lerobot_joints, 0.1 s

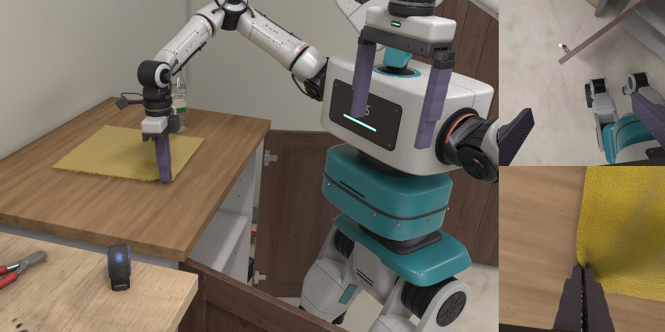R joints -45 132 29 99 -57 67 -115, 444 -334 916, -7 6 -100, -63 -78 0, 3. L joints 148 46 -96 101 139 -115 65, 299 215 1231, 0 0 -100, 0 -100 0, 128. Torso joints 330. Camera 872 730 1492, -48 -76 -43, -86 51 6
{"right_j1.pos": -44.7, "right_j2.pos": 132.1, "right_j3.pos": 28.6, "right_j4.pos": 98.6, "right_j5.pos": -56.9, "right_j6.pos": 66.6, "right_j7.pos": -114.9, "right_grip.pos": 2, "left_j1.pos": 147.6, "left_j2.pos": 45.7, "left_j3.pos": -95.6, "left_j4.pos": 101.1, "left_j5.pos": 139.2, "left_j6.pos": -115.2, "left_j7.pos": 65.0, "left_grip.pos": 100, "t1.pos": 329.7}

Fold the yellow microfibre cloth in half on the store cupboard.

{"right_j1.pos": -42.6, "right_j2.pos": 132.9, "right_j3.pos": 28.8, "right_j4.pos": 97.7, "right_j5.pos": -55.3, "right_j6.pos": 70.8, "right_j7.pos": -115.3, "right_grip.pos": 0, "left_j1.pos": 147.7, "left_j2.pos": 45.7, "left_j3.pos": -95.5, "left_j4.pos": 101.1, "left_j5.pos": 139.2, "left_j6.pos": -115.2, "left_j7.pos": 65.0, "left_grip.pos": 100, "t1.pos": 329.6}
